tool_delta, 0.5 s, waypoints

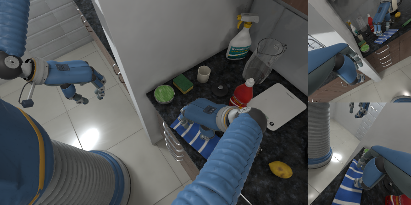R 100 796 298, 0 100 1, -68 -1 74, 56, tips 26 34 198, 42 116 199, 11 116 200, -18 65 106. L -333 671 413, -1 100 0, -86 -1 -52, 36, tips 26 -43 198, 42 -105 200, 11 -106 199, -18 -65 107. Camera 865, -9 87 48, 99 10 0

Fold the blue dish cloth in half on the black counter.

R498498502502500471501t500500500m500499500r500500500 L500500500500500500499t500500500m500500501r500500500
